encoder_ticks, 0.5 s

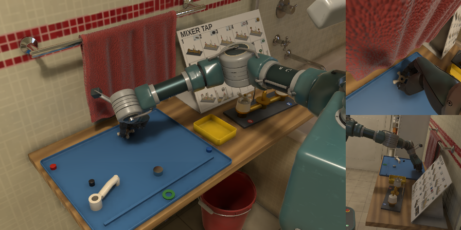R joints 83 23 -102 73 -131 88 -40, 682 -140 19, 29 7 -96, 23 -97 0, 8, tips 15 30 124, 16 62 125, 6 44 64, -10 41 57, -21 41 52. Torso joints 629. Base. Camera 49 486 698, 48 -67 -57, -81 -58 1
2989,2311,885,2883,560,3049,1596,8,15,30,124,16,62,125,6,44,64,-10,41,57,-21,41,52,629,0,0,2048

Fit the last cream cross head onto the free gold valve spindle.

3002,2320,889,2905,566,3064,1595,0,16,39,122,17,53,123,6,45,63,-10,41,57,-22,42,51,629,0,0,2048
